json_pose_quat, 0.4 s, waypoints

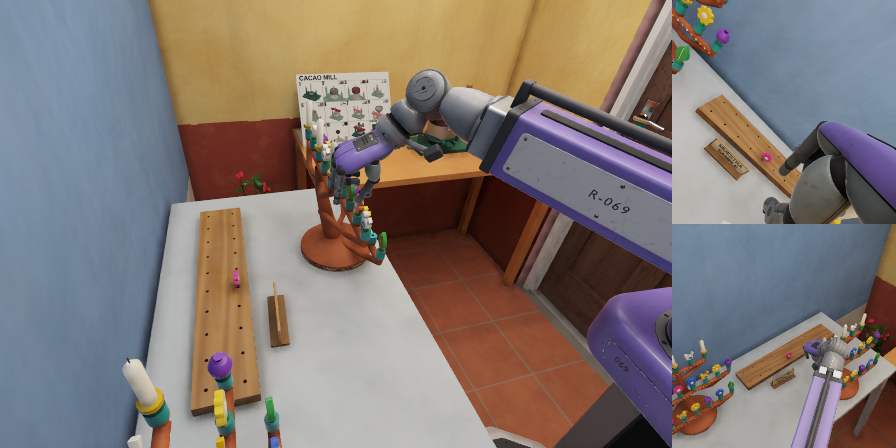R 460 -402 1101, 7 -16 -99, 100 6 6, 11, tips 16 25 122, 15 69 123, 7 35 83, -8 32 76, -18 32 66. Base. Camera 606 158 1468, -17 -78 -60, -98 19 4
{"arm": {"position": [0.460, -0.402, 1.101], "rotation": [0.079, 0.683, 0.725, -0.032], "gripper": 0.011, "thumb": [0.016, 0.025, 0.122], "index": [0.015, 0.069, 0.123], "middle": [0.007, 0.035, 0.083], "ring": [-0.008, 0.032, 0.076], "little": [-0.018, 0.032, 0.066]}, "base": [0.000, 0.000, 0.000]}

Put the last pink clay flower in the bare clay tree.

{"arm": {"position": [0.585, -0.420, 1.002], "rotation": [0.105, 0.679, 0.724, -0.063], "gripper": 0.013, "index": [0.015, 0.070, 0.123], "middle": [0.007, 0.037, 0.086], "ring": [-0.008, 0.032, 0.077], "little": [-0.018, 0.032, 0.071]}}
